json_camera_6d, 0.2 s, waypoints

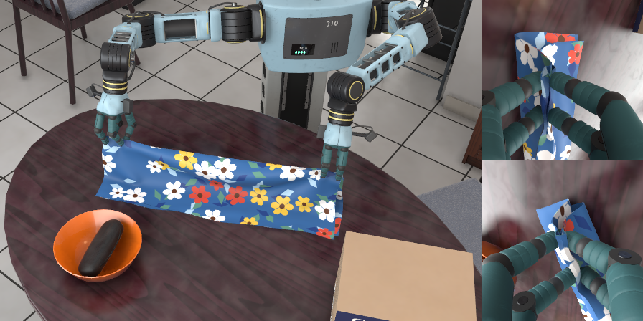R -325 -50 1636, -11 91 41, 53 -29 80, 0, tips 18 -9 130, 19 7 131, -19 22 129, -19 7 127. L 221 37 1572, -11 95 28, -10 27 -96, 0, tips 18 -4 128, 19 -20 129, -19 -22 129, -19 -7 126. Camera 1981, 2 -72 -69
{"right": {"position": [-0.325, -0.050, 1.636], "rotation": [-0.841, -0.299, 0.450, 0.530, -0.293, 0.796], "gripper": 0.000, "thumb": [0.018, -0.009, 0.130], "index": [0.019, 0.007, 0.131], "middle": [-0.019, 0.022, 0.129], "ring": [-0.019, 0.007, 0.127]}, "left": {"position": [0.221, 0.037, 1.572], "rotation": [0.988, 0.139, -0.067, -0.104, 0.273, -0.957], "gripper": 0.000, "thumb": [0.018, -0.004, 0.128], "index": [0.019, -0.020, 0.129], "middle": [-0.019, -0.022, 0.129], "ring": [-0.019, -0.007, 0.126]}}

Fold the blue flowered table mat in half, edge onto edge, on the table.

{"right": {"position": [-0.318, -0.048, 1.700], "rotation": [-0.841, -0.273, 0.467, 0.531, -0.256, 0.808], "gripper": 0.000, "thumb": [0.019, 0.022, 0.109], "index": [0.019, -0.036, 0.093], "middle": [-0.019, -0.018, 0.106], "ring": [-0.019, 0.039, 0.094]}, "left": {"position": [0.227, 0.040, 1.631], "rotation": [0.987, 0.140, -0.077, -0.118, 0.313, -0.942], "gripper": 0.000, "thumb": [0.018, -0.029, 0.108], "index": [0.019, 0.020, 0.104], "middle": [-0.019, 0.019, 0.105], "ring": [-0.019, -0.038, 0.096]}}
